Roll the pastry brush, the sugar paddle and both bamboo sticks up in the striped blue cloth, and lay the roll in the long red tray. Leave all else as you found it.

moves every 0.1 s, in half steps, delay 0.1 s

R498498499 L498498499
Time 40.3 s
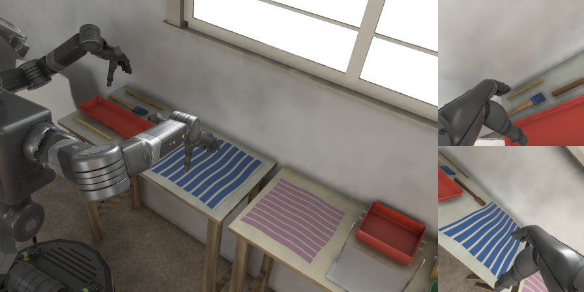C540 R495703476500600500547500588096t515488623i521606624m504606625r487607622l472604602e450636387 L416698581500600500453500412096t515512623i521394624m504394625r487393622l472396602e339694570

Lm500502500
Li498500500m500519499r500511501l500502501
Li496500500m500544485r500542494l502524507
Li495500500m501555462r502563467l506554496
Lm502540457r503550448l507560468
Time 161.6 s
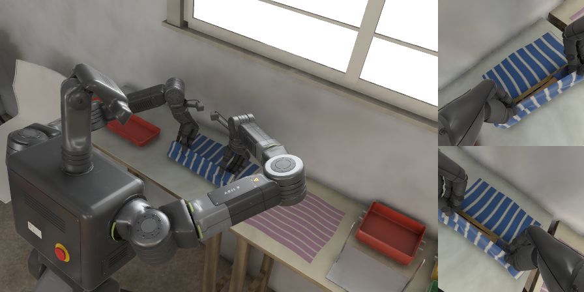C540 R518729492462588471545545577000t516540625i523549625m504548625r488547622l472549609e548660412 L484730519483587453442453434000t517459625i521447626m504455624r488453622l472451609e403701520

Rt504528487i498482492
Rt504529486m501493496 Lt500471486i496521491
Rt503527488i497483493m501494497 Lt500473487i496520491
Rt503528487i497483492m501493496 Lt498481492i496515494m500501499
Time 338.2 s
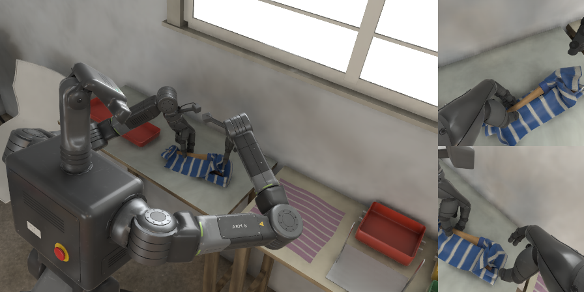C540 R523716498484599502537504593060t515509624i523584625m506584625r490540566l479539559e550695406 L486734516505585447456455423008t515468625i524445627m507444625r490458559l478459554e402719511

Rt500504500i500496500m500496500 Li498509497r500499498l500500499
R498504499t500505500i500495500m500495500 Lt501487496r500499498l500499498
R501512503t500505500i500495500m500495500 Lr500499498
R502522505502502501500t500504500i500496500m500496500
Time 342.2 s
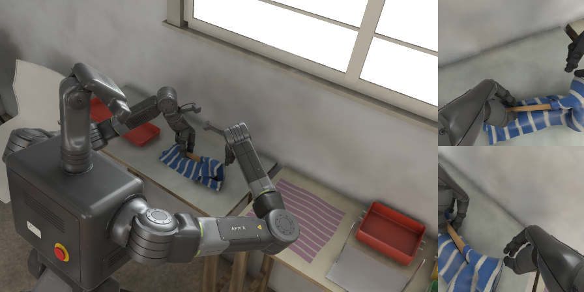C540 R523726501484599503538504592001t515535624i524551626m506552626r490540566l478539560e549700405 L486734516506585447456455423005t512466625i524449625m507443626r490459560l479460555e402719511

Rt500505500 Lt503489497i499505499m499506498r500499498
Rt500505500 Lt503488496m499507497l500499498
Rt500506500 Li499505498r499499498l500499498
Rt500507500 Lt504488497i499505498r499499498l500499498
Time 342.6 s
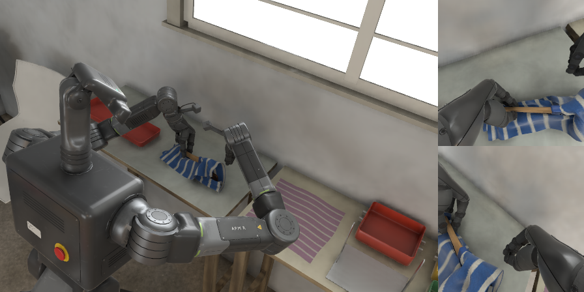C540 R523726501484599503538504592000t515539625i524548625m507548626r490540566l478539560e549700405 L486734516506585447456455423004t511465625i524450626m506442627r490458559l478459553e402719511

Rt500508499 Lr500499498
Rt500503499i499502501m500502499 Ll500500499
Rt500503498 Lr500500499
hold
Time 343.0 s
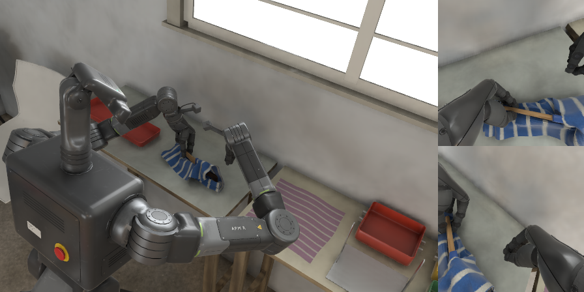C540 R523726501484599503538504592000t515541626i524550626m507551626r490540566l478539560e549700405 L486734516505585447455455423003t511465625i524451625m506442627r490457557l478458551e402719511

Rt500507498i499497499m499497498
Rt501510497i499495498m499495497r500500498l501501498
Rt501510497r500500497l501500497
Rt501508497i499496498m500496498r500500497l501500497
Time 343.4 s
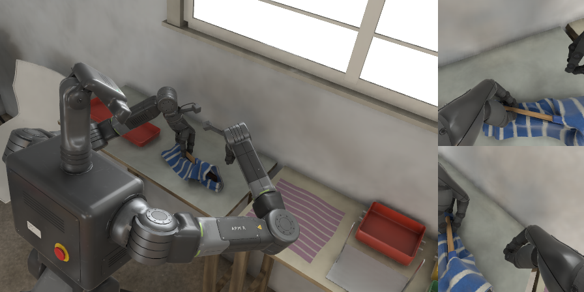C540 R523726501484599503538504592000t515543625i524550626m506551625r490540565l479539559e549700405 L486734516505585447455455423003t511465625i524451625m506442627r490457556l478458551e402719511

Rt501510496m500496498r500500497l500500498
Ri498495498r500500497l500500498
Rt501512496m499495497r500500497l500500498
Rt501512496i498494498m499494497r500501497l501501498
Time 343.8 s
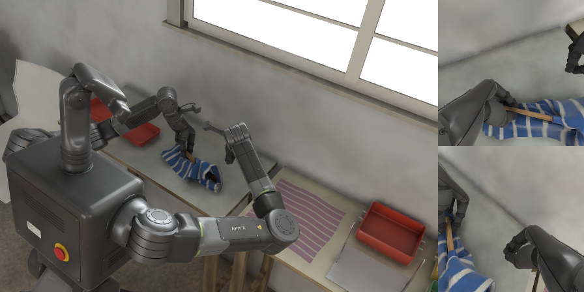C540 R523726501484599503538504592000t515544624i524551625m506551625r490540561l479539556e549700405 L486734516506585447456455423003t511465625i524451625m506441627r490457556l478458551e402719511

Rl501501498
Rt501510496i499494498m500495498r500501498l500501498
Rt501509497i499495498r500501499
Rm500496498
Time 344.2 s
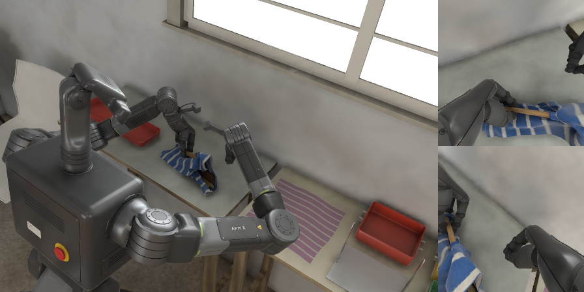C540 R523726501484599503538504592000t515544624i524550626m506551625r490541559l479541553e549700405 L486734516506585447456455423003t511464625i524452625m506441627r490457556l478458551e402719511

R499498497t501508497
R502498496l500500501
R506496494t501509497
R508496493t501510496m500495497
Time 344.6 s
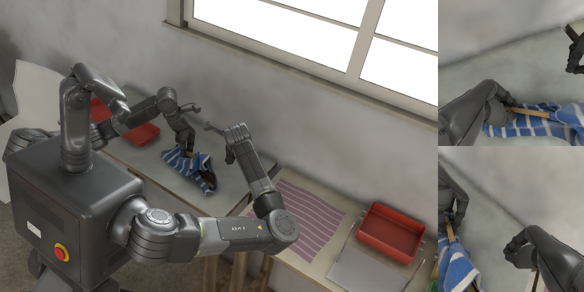C540 R523726500484599503538503592000t515543624i524550625m506550625r490542558l478541553e549700405 L486734516506585447456455423002t511464625i524452625m506441627r490457556l478458551e402719511

R509498491
R510500494l500500499
R510498494t501511496i498495498
R510498494t501512496r500501499
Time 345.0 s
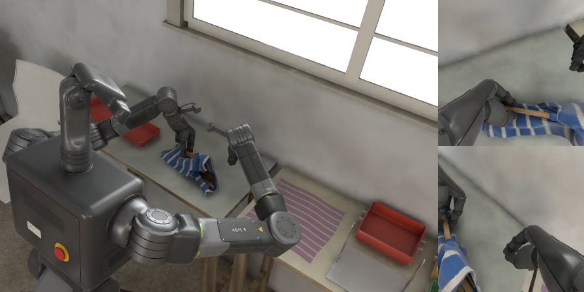C540 R526726499484599503538503592000t515543624i524550625m507550625r490542558l478541553e549700403 L486734516506585447456455423002t511464625i524452625m506441627r490457556l478458551e402719511

R508498493
R508498493t501511496l501501500
R509496491
R509496491
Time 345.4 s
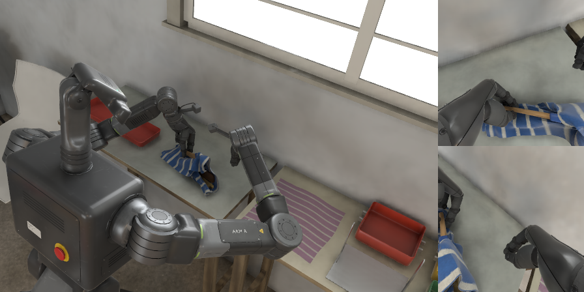C540 R528726498484599503538504592000t515544624i524551626m507551625r490543558l478541552e550700402 L486734516506585447456455423002t511463624i524452625m506441627r490457556l478458551e402719511

R509498491
R508498493
R510498494
R510496494
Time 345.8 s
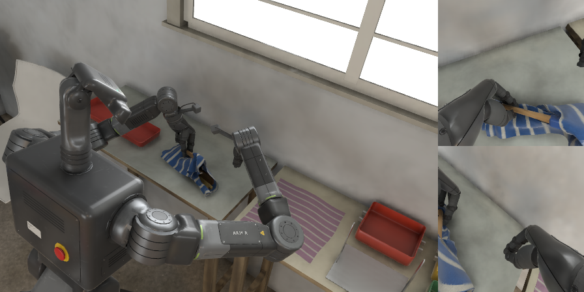C540 R530726497484599503538503592000t515544624i524551626m507551625r490543558l479541552e550700400 L486734516506585447456455423000t512461624i524452625m506443626r490457556l478458551e402719511

R511498492
R509498491
R508498493
R508496493
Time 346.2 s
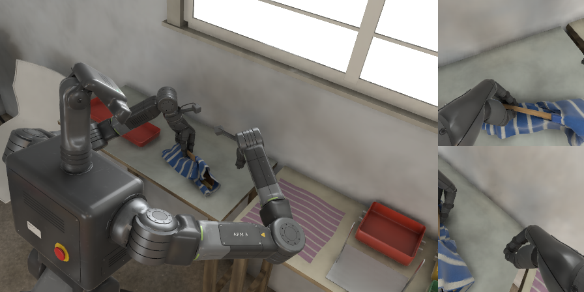C540 R532726495484599503538504592000t515544624i524551626m507551625r490543558l479541552e551700398 L486734516505585447456455423000t513460624i524451625m506444626r490457556l478458551e402719511

R510496494
R510498494
R508498493
R508496493
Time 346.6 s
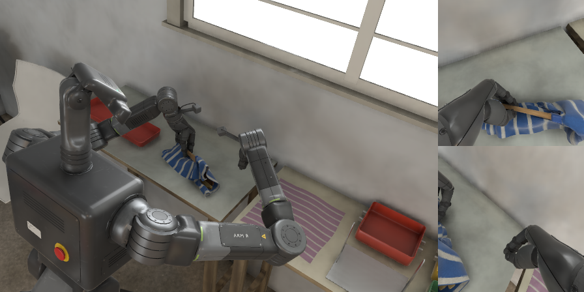C540 R534726494484599503538504592000t515544624i524551626m507551625r490543558l479541552e551699397 L486734516505585447456455423000t513460624i524451625m506445626r490457556l478458551e402719511

hold
hold
R498498499 L498498499
hold
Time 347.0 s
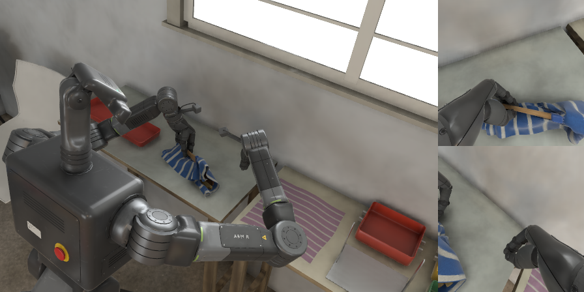C540 R535725494484599503538504592000t515544624i524551626m507551625r490543558l479541552e552699396 L486734516505585447456455423000t513460624i524451625m506445626r490457556l478458551e402719511

hold
hold
hold
hold
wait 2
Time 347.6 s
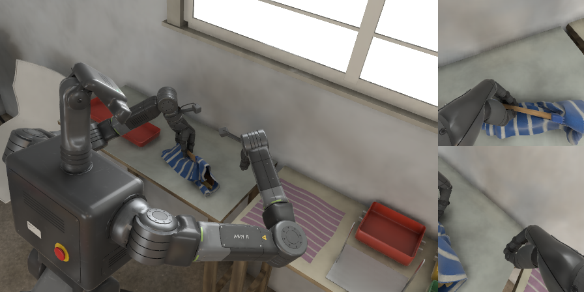C540 R536726494484599503538504592000t515544624i524551626m507551625r490543558l479541552e552699396 L486734516505585447456455423000t513460624i524451625m506445626r490457556l478458551e402719511

hold
hold
hold
hold
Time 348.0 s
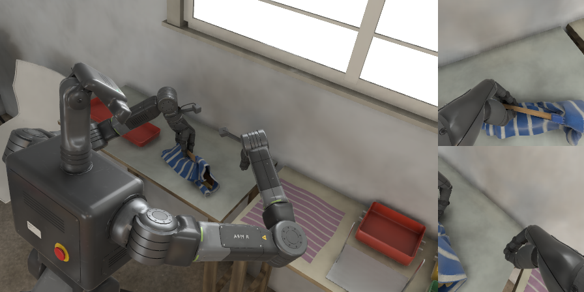C540 R536726494484599503538504592000t515544624i524551626m507551625r490543558l479541552e552699396 L486734516505585447456455423000t513460624i524451625m506445626r490457556l478458551e402719511

hold
hold
hold
hold
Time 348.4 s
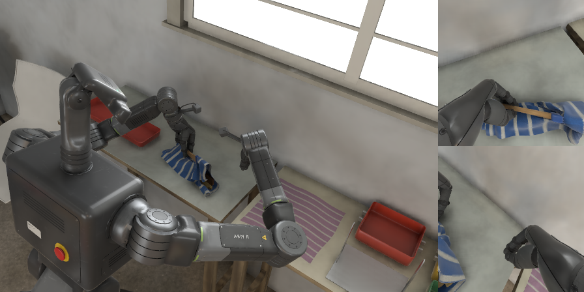C540 R536726494484599503538504592000t515544624i524551626m507551625r490543558l479541552e552699396 L486734516505585447456455423000t513460624i524451625m506445626r490457556l478458551e402719511

hold
hold
hold
hold
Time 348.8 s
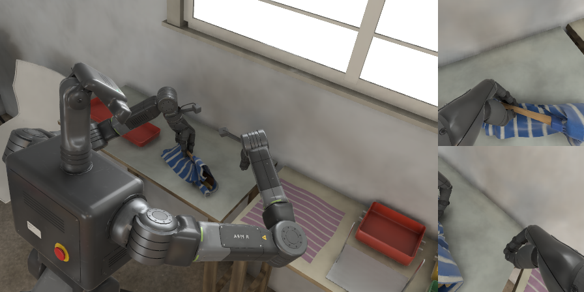C540 R536726494484599503538504592000t515544624i524551626m507551625r490543558l479541552e552699396 L486734516506585447456455423000t512460624i524451625m506445626r490457556l478458551e402719511

R491490495501504498500t501507498i499497499m499498499r500499501
R484482492499508497500t500493500i501509501m500509500r500498503l501498502 Lt502494498
R473468488499514497500t500478501i502521501m500521501r499499504l500499504
R464460488497518496500t500473500i501522500m501525500r500499503l500499506
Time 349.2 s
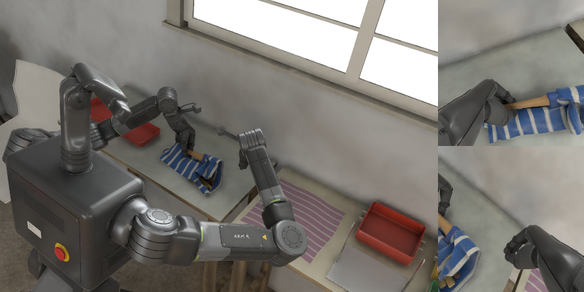C540 R534724493485599503541503591000t515541624i524555626m507555625r490541560l479540554e552699396 L486735516505585447456455423000t514460624i524451625m506446625r490457556l478458551e402719511

R456450486497522496500i499517499m499518500r500500502l500499505e502476526 Lr500500501
R454446485497524496500i499509499r500500502e498472533
R450454483497526496500r500500502e496476538 Lt502493498
R443464483498528499500r500500502e490484544
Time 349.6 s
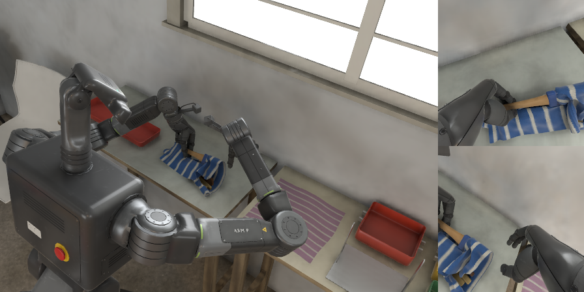C540 R526714490488599504555503583045t515517624i524576625m506578625r490541563l479539559e552695400 L486734516505585447456455423000t514461624i524451625m506446625r490457557l478458551e402719511

R437480482498528499500r500500502e488490548 Lr500500499
R433486481499528497500r500500502e487480550
R431494481497528496500e487464550
R432496482496528498500e486452552
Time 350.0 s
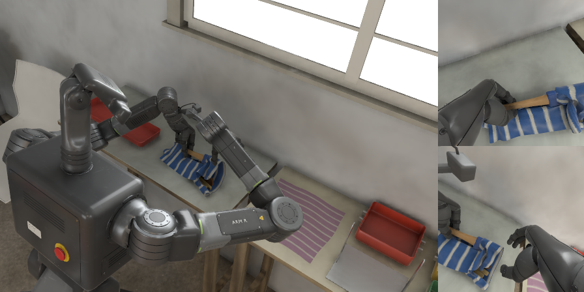C540 R514711486490599506570502571046t515516624i524577625m506578625r490541566l479539560e550692409 L486735516505585447456455423000t514461624i524451625m506446625r490457556l478458551e403719511

R446508487498522499500e487460541
R459526492498516499500e490476527 Lt502492498
R477542497e497486510
R488550498e501492498
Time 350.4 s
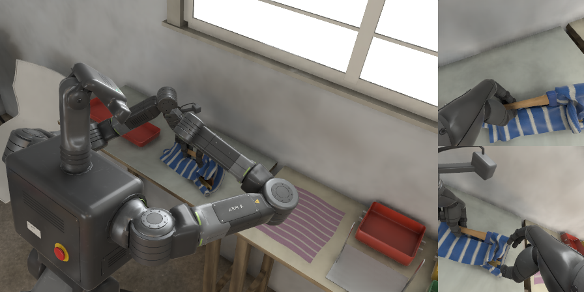C540 R504714484492600506580502560047t515516624i524577625m506578625r490541566l479539560e547684417 L486734516505585447456455423000t514460624i524451625m506446625r490457556l478458551e403719511

R496546498e504504493
R498528499e502508496 Lm500504498
R498514499e501508498
Li498505498
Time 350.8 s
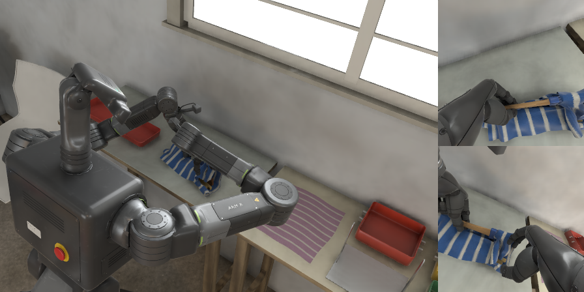C540 R503722484492600506580503560046t515516624i524577625m506578625r490541566l479539560e547684416 L486735516505585447456455423000t514460624i524450625m506447625r490457556l478458551e402719511

hold
hold
hold
hold
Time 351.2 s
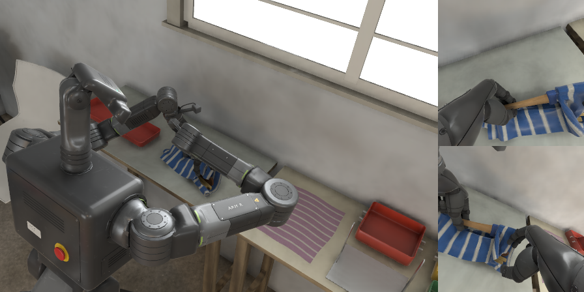C540 R503722484492600506580503561046t515516624i524577625m506578625r490541566l479539560e548684416 L486734516505585447456455423000t514460624i524451625m506447625r490457556l478458551e402719511

hold
hold
hold
hold
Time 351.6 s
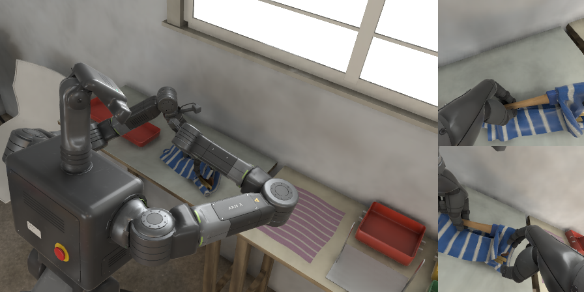C540 R503722484492600506580503560046t515516624i524577625m506578625r490541566l479539560e548684416 L486734516505585447456455423000t514460624i524451625m506447625r490457556l478458551e402719511

hold
hold
Rt500501500i500499500m500499500
Rt500505500i500495500m500495500
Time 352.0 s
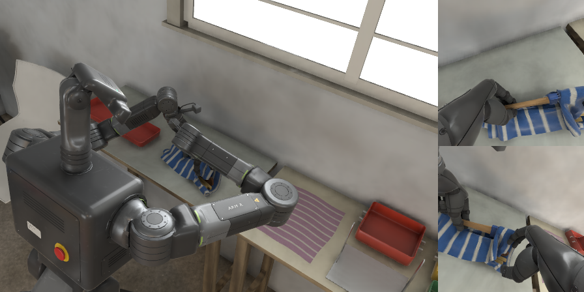C540 R503722484492600506580503560046t515516624i524577625m506578625r490541566l479539560e548684416 L486734516505585447456455423000t514460624i524451625m506447625r490457556l478458551e402719511

hold
Rt500504500i500495500m500495500 Lm500503499
Rt500504500i500495500m500495500
Ri500495500m500495500
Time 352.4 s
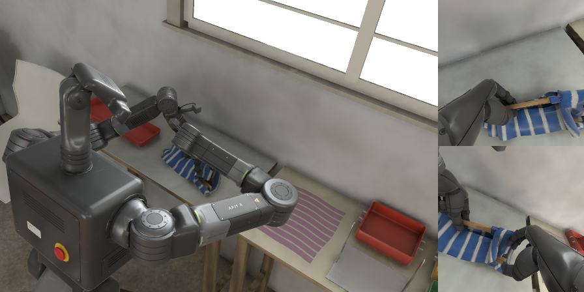C540 R503722484492600506580503560036t515521624i524571625m506572625r490541566l479539560e548684416 L486734516505585447456455423000t514460624i524451625m506447625r490457556l478458551e402719511

Rt500504500i500495500m501495500
Rt500504500i500495500m501495500
Rt500504500i500495500m500495500
Rt500504500i500494500m500495500
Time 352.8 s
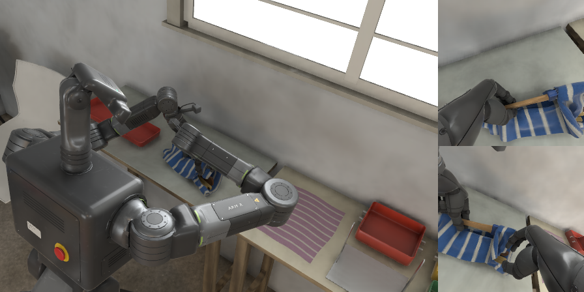C540 R503722484492600506580503560025t515525624i524565626m507565625r490541566l479539560e548684416 L486734516505585447456455423000t514460624i524451625m506447625r490457556l478458551e402719511

Rt500504500i500494500m500494500
Rt500504500i500494500m500495500
Rt500504500i500494500m500494500
Rt500504500i500494500m500494500
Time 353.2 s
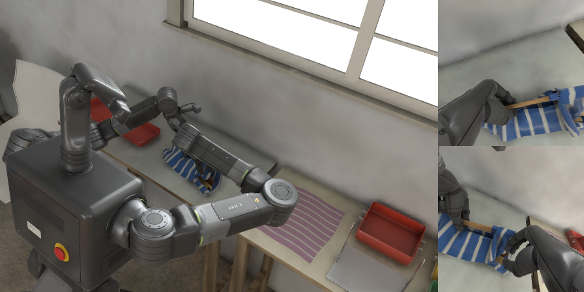C540 R503722484492600506580503560013t516530624i524558626m506559626r490541566l479539560e548684416 L486734516505585447456455423000t514460624i524451625m506447625r490457556l478458551e402719511

Rt499505500i500494500m500494500
Rt499505500m500495500
Rt500505500
Rt500505500
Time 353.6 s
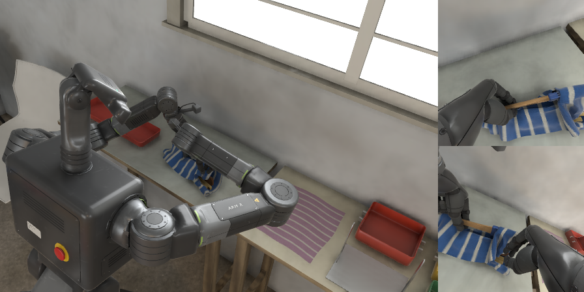C540 R503722484492600506580503561001t515536624i524551626m507552626r490541566l479539560e548684416 L486734516505585447456455423000t514460624i524451625m506447625r490457556l478458551e402719511

Rt500505500
Rt500505500
Rt500503499i499498499m500498499
Rt501507498i499496499m499496498r500500498l500500499
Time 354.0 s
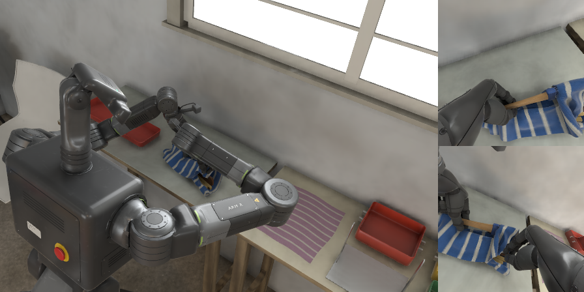C540 R503722484492600506580503560000t515541625i524551626m507551626r490541566l479539560e548684416 L486734516505585447456455423000t514460624i524451625m506447625r490457556l478458551e402719511

Rt501511496i498494498m499494497r500500497l500500497
Rt501514495i498493497m499493496r500500497l501500497
Rt501511496i498495498m500495497r500500497
Ri498495497m500495497r500500497l501501498
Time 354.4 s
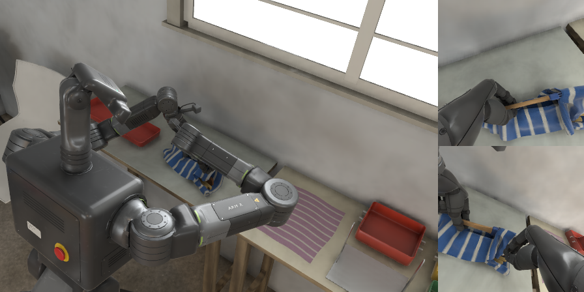C540 R503722484492600506580503560000t515543624i524549625m506549625r490541563l479539557e548684416 L486734516505585447456455423000t514460624i524451625m506447625r490457556l478458551e402719511

Rt502512495i498494497m500494497r500500497l500500498
Rm499494497r500500497l500500498
Rr500500497l500500498
Rl500501498
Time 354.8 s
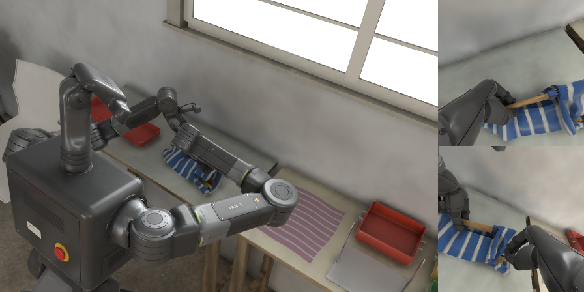C540 R503722484492600506580503560000t515543624i523550625m506549625r490540559l479539554e548684416 L486734516505585447456455423000t514460624i524451625m506447625r490457556l478458551e402719511

Rr500501498l500501498
hold
Rl500501499
Rr499501499l500501499
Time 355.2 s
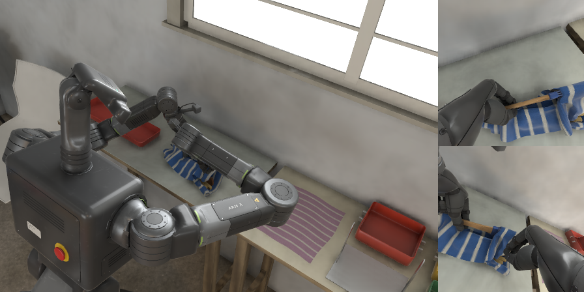C540 R503722484492600506580503560000t515543623i523550625m506549625r490541557l479540552e548684416 L486734516505585447456455423000t514460624i524451625m506447625r490457556l478458551e402719511

hold
Rr500501499l500501499
Rr500501499
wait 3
R502498496
R504498493
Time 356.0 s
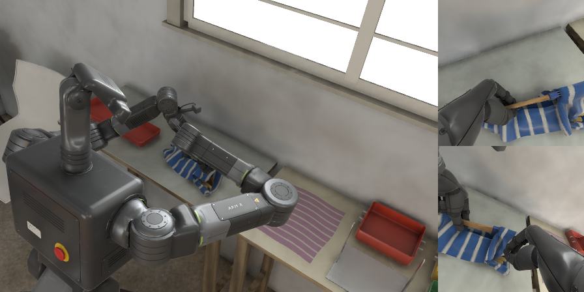C540 R503722484492600506580503560000t515543623i523550625m506549625r490543556l478542551e548684416 L486734516505585447456455423000t514460624i524451625m506447625r490457556l478458551e402719511

R506498489
R505498487
R505498487
R504496488
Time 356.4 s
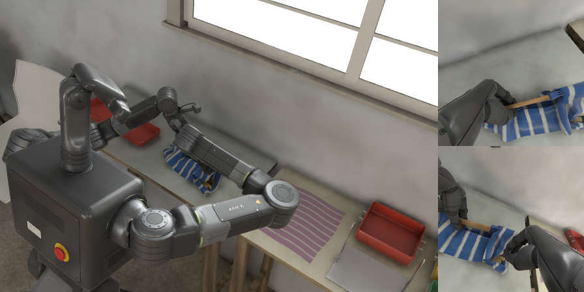C540 R504722483492600506580503560000t515543623i523550625m506549625r490543556l478542551e548685414 L486734516505585447456455423000t514460624i524451625m506447625r490457556l478458551e402719511

R506496489
R506498489
R505498487
R505498487
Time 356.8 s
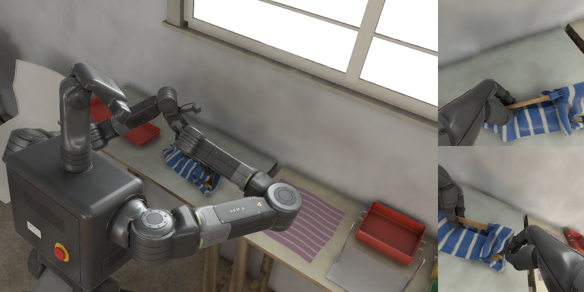C540 R506722481492600506580503560000t515543623i523550625m506549625r490543556l478542551e549685412 L486734516505585447456455423000t514460624i524451625m506447625r490457556l478458551e402719511

R505498487
R505500487
R505498487
R506498489
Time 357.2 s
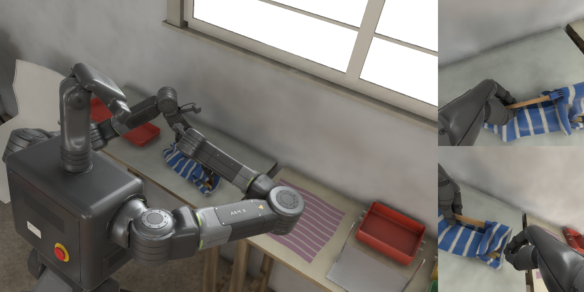C540 R507722478492600506580503560000t515543623i523550625m506549625r490543556l478542551e551685410 L486734516505585447456455423000t514460624i524451625m506447625r490457556l478458551e402719511

R506498489
R506498489
R507496488
R507496488
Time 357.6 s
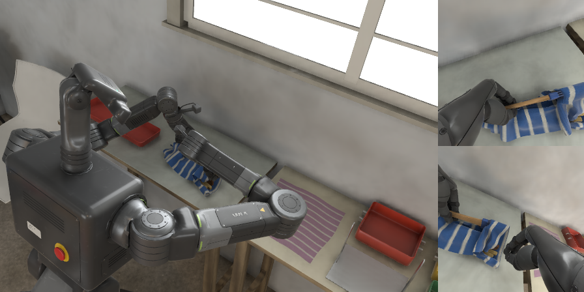C540 R508723476492600506580503560000t515543623i523550625m506549625r490543556l478542551e552685407 L486734516505585447456455423000t514460624i524451625m506447625r490457556l478458551e402719511

R507498488
R504498488
R504498488
R504498488
